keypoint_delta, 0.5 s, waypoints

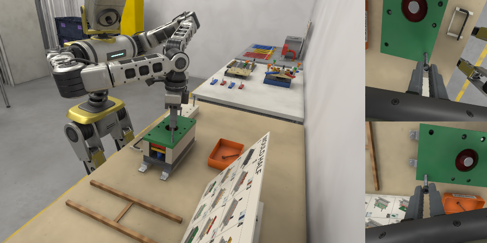R -7 378 693, 0 100 0, 8 0 100, 11. L -19 380 892, -1 100 0, -92 -1 38, 11. Base. Camera 1436, 3 47 88, 100 -6 0

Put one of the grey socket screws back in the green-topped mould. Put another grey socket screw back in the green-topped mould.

R500550500502500511500500489 L500550500510499495490499504 B500500500
